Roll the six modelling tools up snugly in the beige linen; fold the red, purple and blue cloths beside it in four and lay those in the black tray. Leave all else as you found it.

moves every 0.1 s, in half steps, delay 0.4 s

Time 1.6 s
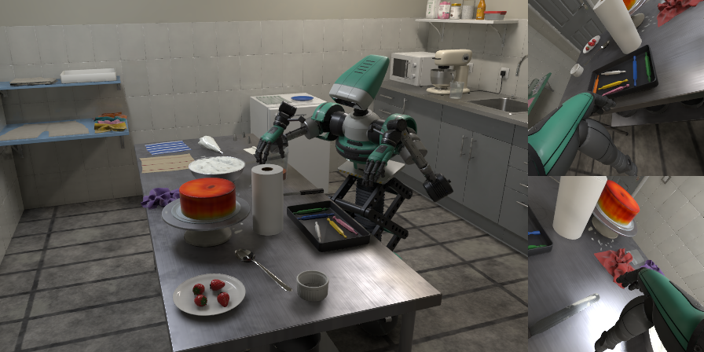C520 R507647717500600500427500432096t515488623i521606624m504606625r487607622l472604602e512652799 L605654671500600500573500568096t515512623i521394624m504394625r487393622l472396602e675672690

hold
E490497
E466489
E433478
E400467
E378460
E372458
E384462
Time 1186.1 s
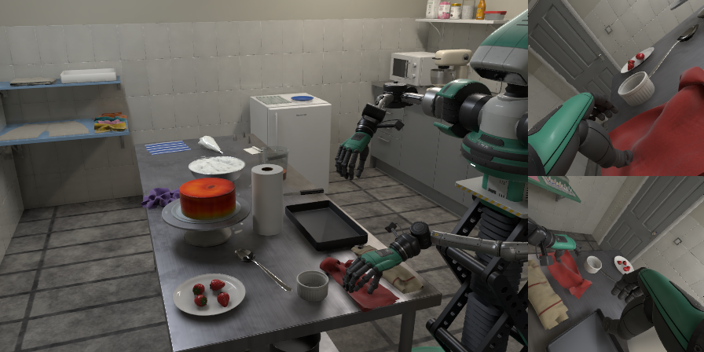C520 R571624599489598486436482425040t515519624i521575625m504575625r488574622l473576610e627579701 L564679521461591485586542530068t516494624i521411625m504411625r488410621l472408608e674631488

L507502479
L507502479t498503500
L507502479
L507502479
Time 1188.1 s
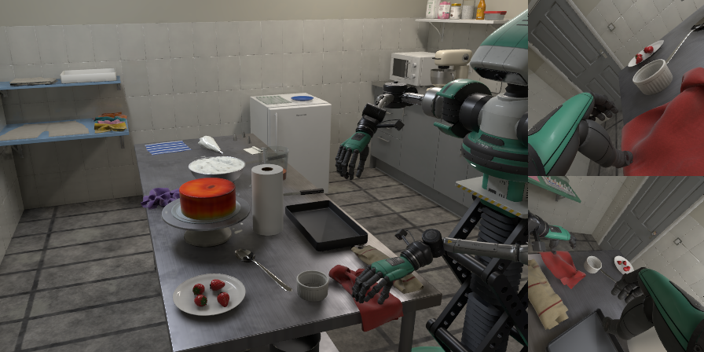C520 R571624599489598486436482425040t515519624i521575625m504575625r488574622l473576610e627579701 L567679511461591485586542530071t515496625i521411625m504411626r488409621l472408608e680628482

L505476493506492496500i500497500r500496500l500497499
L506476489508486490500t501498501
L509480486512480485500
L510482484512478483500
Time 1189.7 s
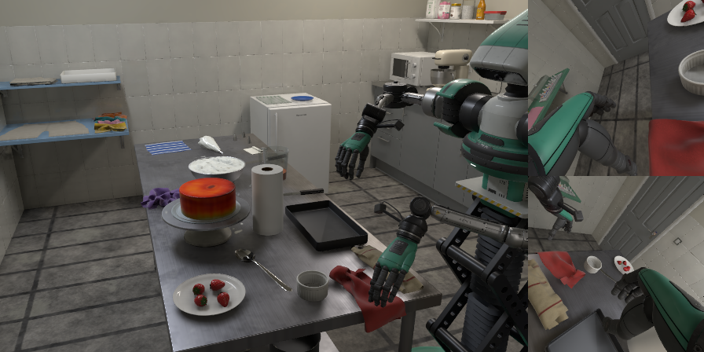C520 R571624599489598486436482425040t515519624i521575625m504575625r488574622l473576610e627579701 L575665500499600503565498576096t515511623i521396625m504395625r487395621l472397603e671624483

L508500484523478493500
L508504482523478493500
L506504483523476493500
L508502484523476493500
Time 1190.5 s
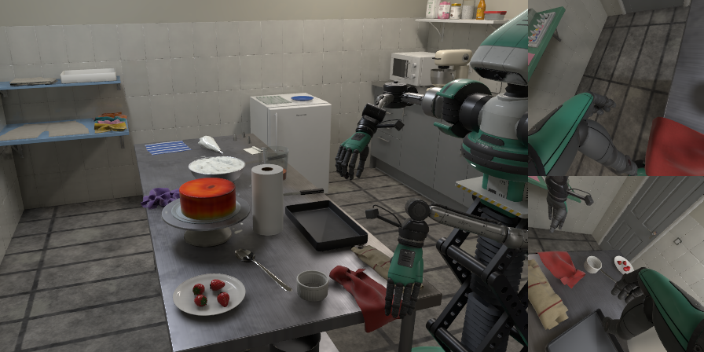C520 R571624599489598486436482425040t515519624i521575625m504575625r488574622l473576610e627579701 L579665494506592538532462587096t515511623i521396625m504395625r487395621l472397603e669624484

L508502484523478493500
L508504482523478493500
L508504482523478493500
L509504486525478496500
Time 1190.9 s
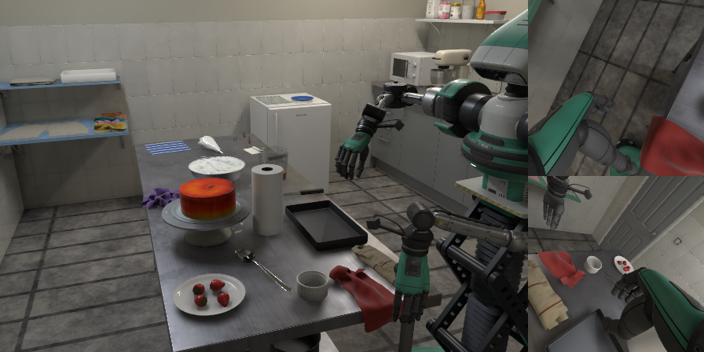C520 R571624599489598486436482425040t515519624i521575625m504575625r488574622l473576610e627579701 L581665492503585553517447583096t515511623i521396625m504395625r487395621l472397603e668625485

L509506493525478496500e508502496
L507508498526480498500
L505508504527482501500
L505510510528482504500
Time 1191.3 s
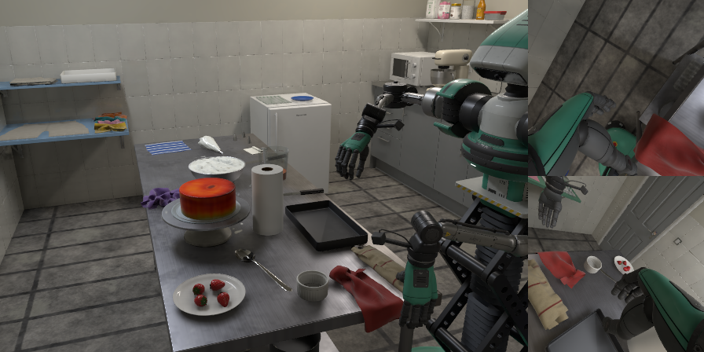C520 R571624599489598486436482425040t515519624i521575625m504575625r488574622l473576610e627579701 L582666489497574567501433574096t515511623i521396625m504395625r487395621l472397603e669625485

L504512514528482505500
L504512514528482505500
L504512514528484505500
L502510511526486505500
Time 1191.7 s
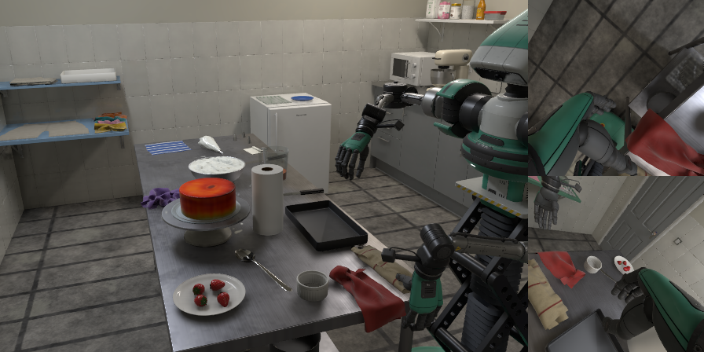C520 R571624599489598486436482425040t515519624i521575625m504575625r488574622l473576610e627579701 L583667490487559579492420559096t515511623i521396625m504395625r487395621l472397603e671627486

L501508509521488505500
L502506507516490503500
L502506505510494501500
L501502503
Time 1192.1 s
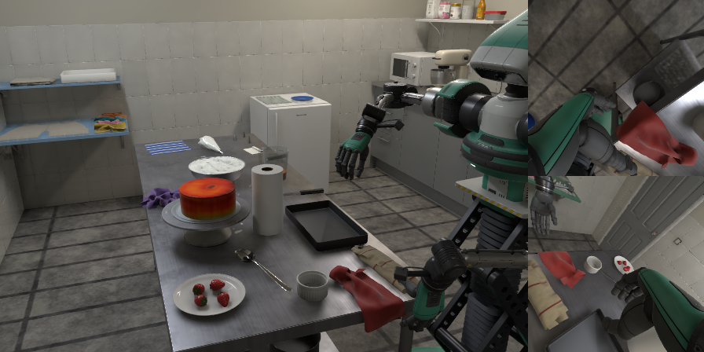C520 R571624599489598486436482425040t515519624i521575625m504575625r488574622l473576610e627579701 L583669493475542587489409541096t515511623i521396625m504395625r487395621l472397603e674631488

hold
hold
hold
R499504502 L501504498
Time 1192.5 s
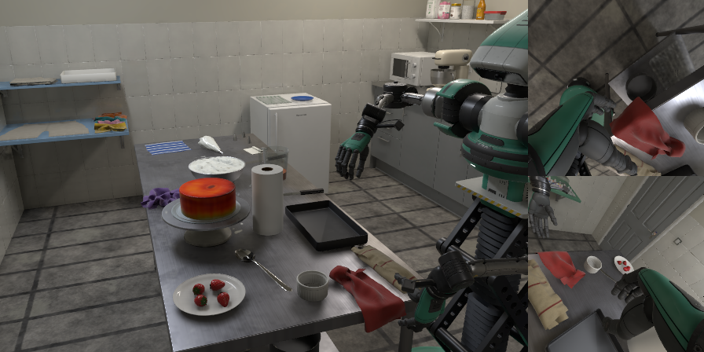C520 R571624599489598486436482425040t515519624i521575625m504575625r488574622l473576610e627579701 L583669494470534589489406533096t515511623i521396625m504395625r487395621l472397603e676633489

R499516502e500518500 L503518499e501520504
R499534502e498540499 L502534501e499542508
R500552500e496554499 L501552503e497558509
R498554499e496554499 L498554499e495556507
R499548497500500500500e496550499 L500550500e496554505
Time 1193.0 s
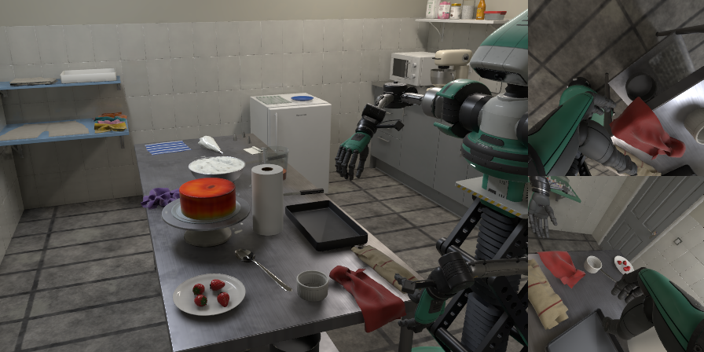C520 R571625599489598486436482425040t515519624i521575625m504575625r488574622l473576610e627580701 L583671494470534589489406533096t515511623i521396625m504395625r487395621l472397603e676634490

R500544500e496546499 L500542500e499552504
R502538501e497544501 L500538500e497552501
R502540501e497544501 L500540500e497552501
R500538500e497542501 L500538500e497552503
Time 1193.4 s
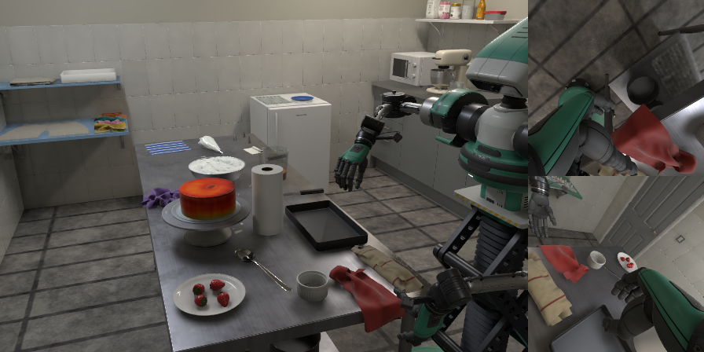C520 R570636599489599487436483425040t515519624i521575625m504575625r488574622l473576610e626591701 L583682494470534589489406533096t515511623i521396625m504395625r487395621l472397603e675646491

R500528500e499538502 L499526502e497550503
Re499524502 Le497536503
R502500501 L500498500
hold
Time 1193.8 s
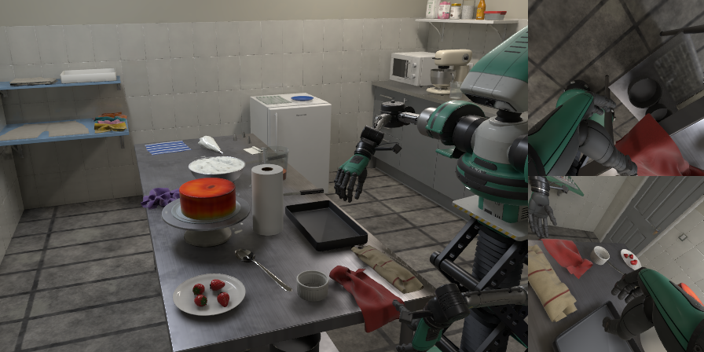C520 R571645599489599487436483425040t515519624i521575625m504575625r488574622l473576610e626600701 L583691494470535589489406533096t515511623i521396625m504395625r487395621l472397603e675657492

hold
hold
L497504509
L493506521502498501500
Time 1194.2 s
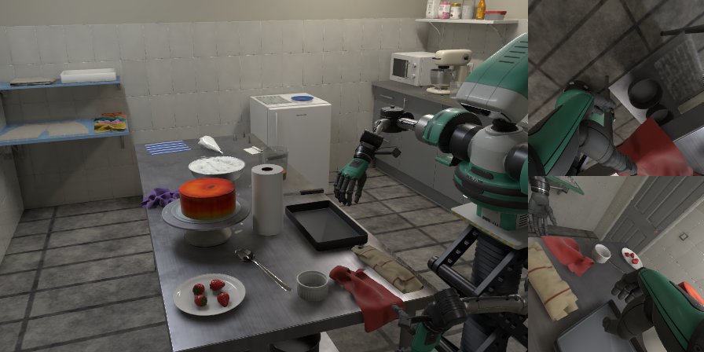C520 R571646599489598487436483425040t515519624i521575625m504575625r488574622l473576610e626603701 L583692494470535589489406533096t515511623i521396625m504395625r487395621l472397603e674661492

L490508535
L489508545
L489508551
L487508550
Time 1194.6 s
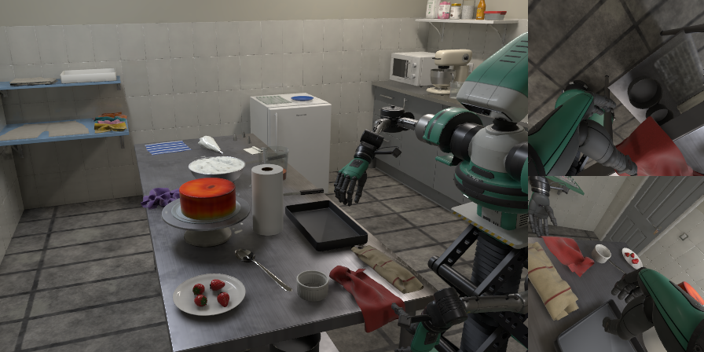C520 R571646599489598487436483425040t515519624i521575625m504575625r488574622l473576610e626603701 L583692496469534589489406532096t515511623i521396625m504395625r487395621l472397603e674662493

L487504544
L487502538
L487500536
L487500536
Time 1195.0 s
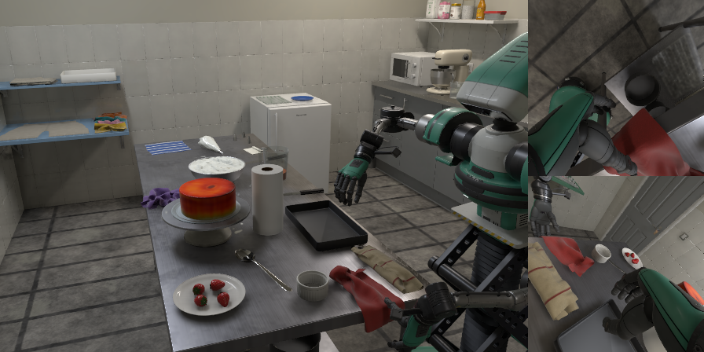C520 R571646599489598487436483425040t515519624i521575625m504575625r488574622l473576610e626603701 L580694507469534589489406532096t515511623i521396625m504395625r487395621l472397603e674664497

L487500536
L489498532
L491494525
L494488517
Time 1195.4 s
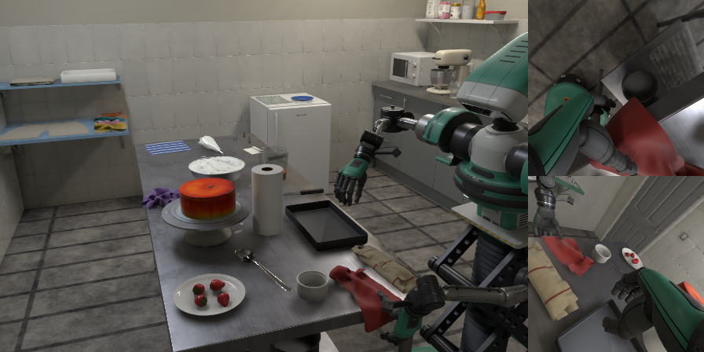C520 R571646599489598487436483425040t515519624i521575625m504575625r488574622l473576610e626603701 L577694514469534589489406532096t515511623i521396625m504395625r487395621l472397603e672665501

L497482508
L499478502
L501478498
L501482496
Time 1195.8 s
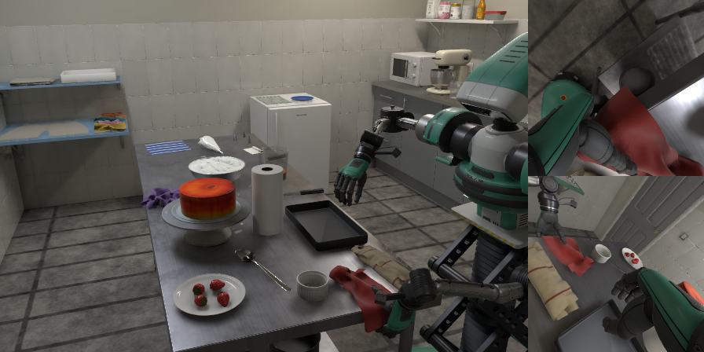C520 R571646599489598487436483425040t515519624i521575625m504575625r488574622l473576610e626603701 L575693519469534589489406532096t515511623i521396625m504395625r487395621l472397603e671666503

L503486492
L504490489
L505494485
L506496483
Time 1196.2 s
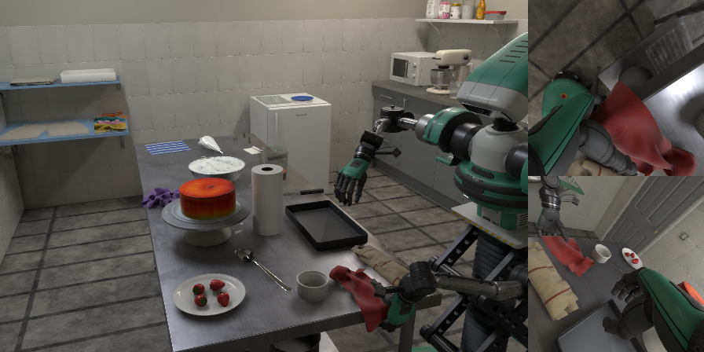C520 R571646599489598487436483425040t515519624i521575625m504575625r488574622l473576610e626603701 L575689519469534589489406532096t515511623i521396625m504395625r487395621l472397603e670665502

L508498482
L508498482
L506496483
L505494487
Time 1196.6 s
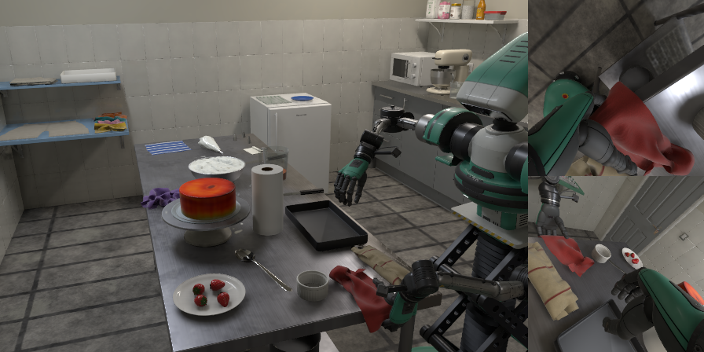C520 R571646599489598487436483425040t515519624i521575625m504575625r488574622l473576610e626603701 L576687517469534589489406532096t515511623i521396625m504395625r487395621l472397603e670665501

L504490489
L504486489
L505484487
L505486487
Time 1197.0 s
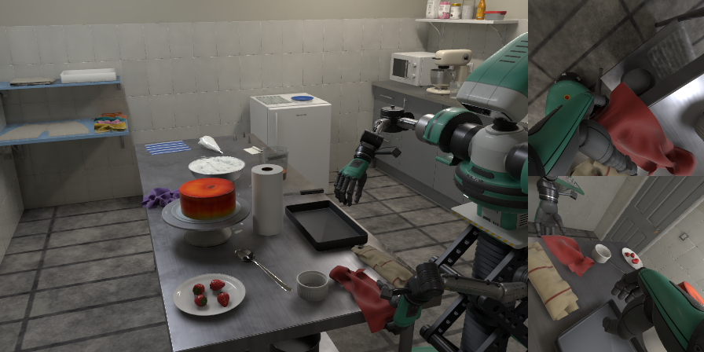C520 R571646599489598487436483425040t515519624i521575625m504575625r488574622l473576610e626603701 L578686513469534589489406532096t515511623i521396625m504395625r487395621l472397603e671664499

L503488491
L502492494
L501496496
hold
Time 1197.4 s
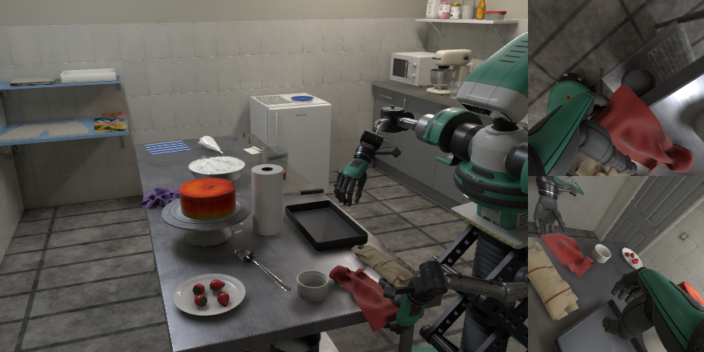C520 R571646599489598487436483425040t515519624i521575625m504575625r488574622l473576610e626603701 L578684511469534589489406532096t515511623i521396625m504395625r487395621l472397603e671663498

hold
hold
hold
hold
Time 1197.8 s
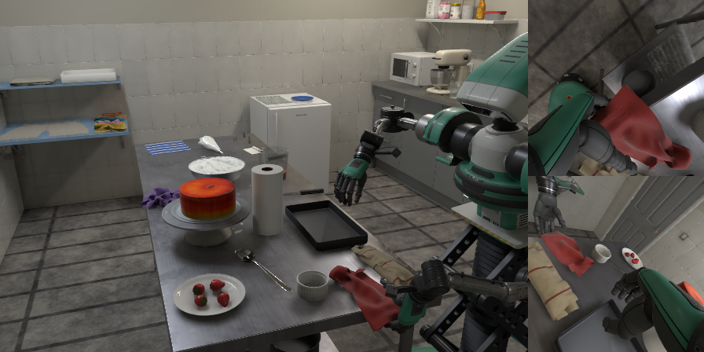C520 R571646599489598487436483425040t515519624i521575625m504575625r488574622l473576610e626603701 L579683510469534589489406532096t515511623i521396625m504395625r487395621l472397603e671663498

Lt500498501i500501501r500501500
L504500495t500491501i500509501m500506500r500507500l500504502
L506502489501500498500t500486501i500514501m500512500r500512500l500509504
L506502487m500512500r500513500l500508504
L504502489i500509499m500512500r500513500
L505504487i500510499m500512500r500513500l500506503
L505504487t499499498i500511500m500512500r500512500l500510502
